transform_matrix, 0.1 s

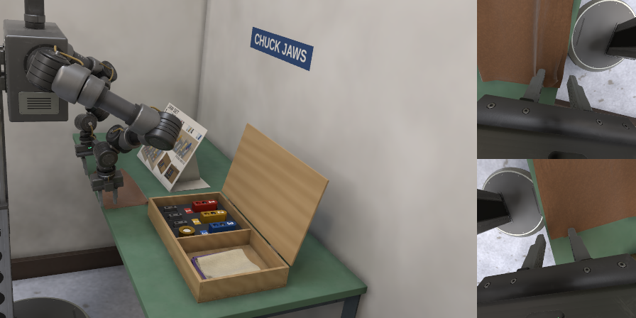R 279 -110 29, 10 17 -98, 99 0 10, 40. L 271 185 28, 12 -17 -98, -99 0 -12, 40. Base. Camera -55 -1774 880, 43 83 -35, 90 -42 12
right matrix: -0.022 0.995 0.099 0.279 0.985 0.005 0.170 -0.110 0.169 0.101 -0.980 0.029; gripper: 0.040
left matrix: -0.017 -0.993 0.117 0.271 -0.985 -0.004 -0.175 0.185 0.174 -0.118 -0.978 0.028; gripper: 0.040
base: 0.000 0.000 0.000

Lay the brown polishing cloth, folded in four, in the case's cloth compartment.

right matrix: -0.015 0.998 0.059 0.273 0.985 0.005 0.170 -0.111 0.170 0.060 -0.984 0.036
left matrix: -0.011 -0.997 0.082 0.261 -0.985 -0.003 -0.174 0.184 0.173 -0.082 -0.981 0.032
